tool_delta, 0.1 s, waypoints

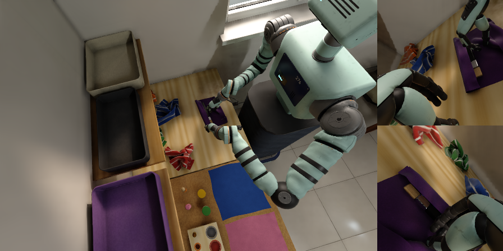R 86 939 504, -5 100 -1, -95 -5 -32, 6, tips 12 30 104, 17 48 105, 3 49 105. L 72 857 325, 0 100 0, 69 0 -72, 30, tips 13 -18 105, 18 -60 106, 3 -61 105. Base. Camera 955, -6 92 40, 100 7 0

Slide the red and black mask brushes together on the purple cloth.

R500500505500500499501t500499501i500500500m500500500 L500500500500500500499t500500500i500500500m500501500 B500500500
